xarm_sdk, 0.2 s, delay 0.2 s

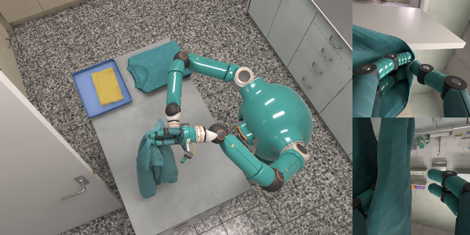R 561 18 331, 37 91 -18, -93 38 0, 45, tips 0 -31 145, 12 31 146, -12 32 146. L 645 27 755, 93 -29 24, -23 7 97, 0, tips 0 4 142, 12 -7 145, -12 -8 145. Base. Camera 731 415 1794, -16 -37 -92, -90 43 -1
right.set_servo_cartesian([561.4, 18.4, 330.7, 178.7, 79.7, -113.6])
right.set_gripper_position(305)
right.move_thumb(0.0, -31.0, 145.0)
right.move_index(11.5, 30.5, 146.0)
right.move_middle(-11.5, 32.1, 146.3)
left.set_servo_cartesian([645.4, 27.4, 754.6, 76.0, 0.0, 72.9])
left.set_gripper_position(0)
left.move_thumb(0.0, 4.5, 142.3)
left.move_index(11.5, -7.3, 145.0)
left.move_middle(-11.5, -8.1, 145.4)
base.move(0.0, 0.0, 0.0)

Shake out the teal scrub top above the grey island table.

right.set_servo_cartesian([561.3, 8.5, 354.8, 180.7, 80.0, -107.9])
right.set_gripper_position(304)
right.move_thumb(0.0, -31.4, 144.8)
right.move_index(11.5, 31.2, 146.3)
right.move_middle(-11.5, 31.1, 146.3)
left.set_servo_cartesian([644.9, 27.8, 755.3, 75.9, 0.0, 72.9])
left.move_thumb(0.0, -10.2, 133.9)
left.move_index(11.5, 6.3, 138.7)
left.move_middle(-11.5, 6.7, 139.0)
base.move(-0.1, 0.1, 0.0)
